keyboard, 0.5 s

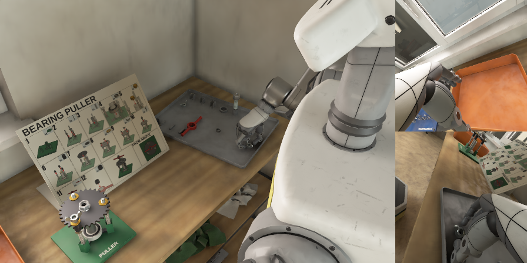R 191 847 958, 0 100 0, -90 0 -43, 18, tips 16 27 122, 17 75 123, 7 47 80, -11 44 71. L -446 512 246, 0 100 -1, 95 0 -32, 104, tips 9 10 133, 25 -112 135, 6 -113 135, -11 -113 131. Base. Camera 854, 0 63 78, 100 0 0

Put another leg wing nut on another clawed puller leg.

R> x7 thumb 1 6 0 index 0 -5 1
